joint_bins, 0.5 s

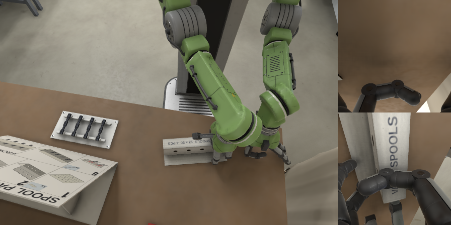R joints -24 12 51 31 138 131 -30, 493 15 34, -19 1 -98, -97 -14 19, 22, tips 19 -63 147, 18 -25 94, -18 19 148, -18 -33 146. L joints -10 -21 61 57 145 97 66, 526 141 -1, 28 4 -96, 7 100 6, 126, tips 18 99 131, 18 -112 119, -18 22 97, -18 103 128. Torso joints 738. Base. Camera 730 -121 692, -45 -4 -89, -7 100 -1

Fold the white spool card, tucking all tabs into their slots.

128 128 133 127 125 133 125 43 128 128 128 128 128 128 128 128 128 128 127 128 128 128 128 128 128 128 128 255 128 128 128 128 128 128 128 128 128 128 128 128 128 128 128 128
